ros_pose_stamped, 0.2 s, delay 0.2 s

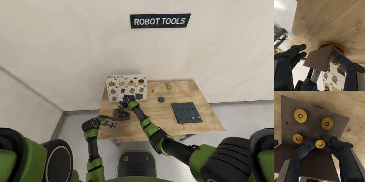R 464 123 68, 0 0 -100, 43 -90 0, 15, tips 0 -16 144, 12 17 147, -12 16 146. L 393 210 86, 17 -61 -77, 76 58 -29, 69, tips 0 44 145, 12 -42 146, -12 -42 147. Base. Head 0 52. Camera 109 2 887, 62 0 -79, 0 -100 0
right_pose: {position: {x: 0.4638, y: 0.1234, z: 0.0681}, orientation: {x: 0.975, y: 0.222, z: 0.001, w: 0.000}}
right_gripper: {position: 0.0152}
right_thumb: {thumb_x: 0.0000, thumb_y: -0.0159, thumb_z: 0.1445}
right_index: {index_x: 0.0115, index_y: 0.0168, index_z: 0.1467}
right_middle: {middle_x: -0.0115, middle_y: 0.0160, middle_z: 0.1459}
left_pose: {position: {x: 0.3931, y: 0.2101, z: 0.0864}, orientation: {x: 0.375, y: 0.864, z: -0.260, w: 0.212}}
left_gripper: {position: 0.0694}
left_thumb: {thumb_x: 0.0000, thumb_y: 0.0442, thumb_z: 0.1455}
left_index: {index_x: 0.0115, index_y: -0.0423, index_z: 0.1465}
left_middle: {middle_x: -0.0115, middle_y: -0.0423, middle_z: 0.1465}
base: {forward: 0.0000, left: 0.0000, turn_left: 0.000}
head: {pan: 0.001, tilt: 0.901}

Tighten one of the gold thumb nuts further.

right_pose: {position: {x: 0.4645, y: 0.1238, z: 0.0695}, orientation: {x: 0.994, y: 0.109, z: -0.001, w: 0.001}}
right_gripper: {position: 0.0003}
right_thumb: {thumb_x: 0.0000, thumb_y: 0.0081, thumb_z: 0.1325}
right_index: {index_x: 0.0115, index_y: -0.0054, index_z: 0.1372}
right_middle: {middle_x: -0.0115, middle_y: -0.0031, middle_z: 0.1379}
left_pose: {position: {x: 0.3931, y: 0.2098, z: 0.0865}, orientation: {x: 0.375, y: 0.864, z: -0.260, w: 0.213}}
left_gripper: {position: 0.0693}
left_thumb: {thumb_x: 0.0000, thumb_y: 0.0432, thumb_z: 0.1455}
left_index: {index_x: 0.0115, index_y: -0.0427, index_z: 0.1465}
left_middle: {middle_x: -0.0115, middle_y: -0.0427, middle_z: 0.1465}
base: {forward: 0.0002, left: -0.0001, turn_left: 0.000}
head: {pan: -0.001, tilt: 0.901}
